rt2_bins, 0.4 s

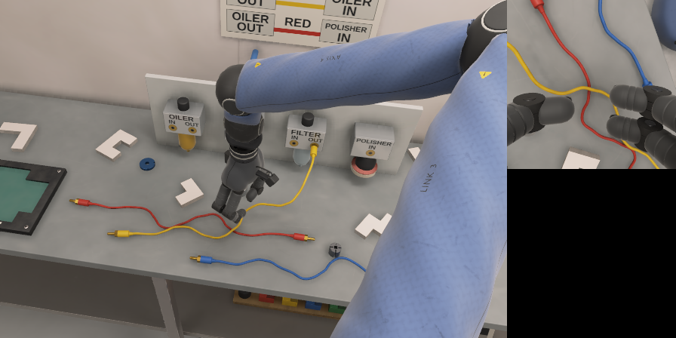R 713 -100 1028, -1 -2 -100, -87 49 0, 29, tips 0 -27 159, 15 25 160, -15 25 160. Base. Camera 77 -196 1883, 66 8 -75, 16 -99 3

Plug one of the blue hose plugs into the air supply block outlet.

0 89 162 110 130 126 183 205 128 128 128 128 128 128 128 128 128 128 128 128
